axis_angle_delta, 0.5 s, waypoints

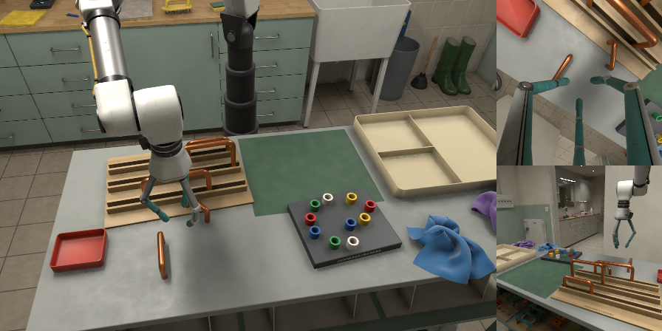R 263 -788 141, 0 1 -100, 70 71 0, 50, tips 0 -29 200, 28 16 200, -28 16 200. Base. Camera 647 -1203 814, -33 65 -69, 89 46 1

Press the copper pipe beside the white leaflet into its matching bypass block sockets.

position: -3.1 -4.5 -5.2; rotation: -0.07 -0.02 -1.00 6.0; gripper: 2.8; thumb: 0.0 0.4 0.0; index: -0.7 -0.5 0.0; middle: 0.7 -0.3 0.0
base: 0.0 0.0 0.1
